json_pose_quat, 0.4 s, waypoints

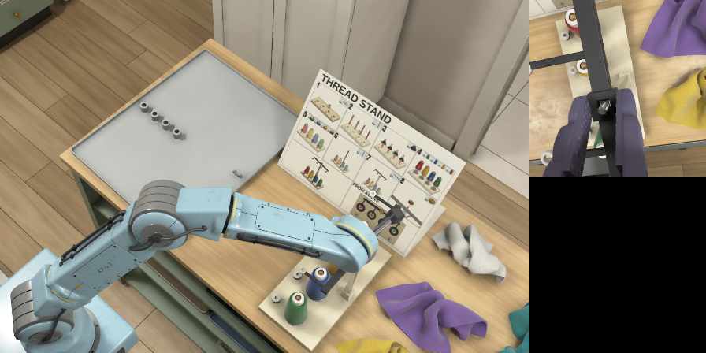R 569 -433 286, 50 0 -86, 0 -100 0, 21. Base. Camera -21 -639 1464, 42 34 -84, 66 -75 2
{"arm": {"position": [0.569, -0.433, 0.286], "rotation": [0.001, -0.966, -0.001, -0.260], "gripper": 0.021}, "base": [0.000, 0.000, 0.000]}

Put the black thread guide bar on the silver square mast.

{"arm": {"position": [0.569, -0.432, 0.285], "rotation": [0.000, -0.966, -0.001, -0.259], "gripper": 0.044}}
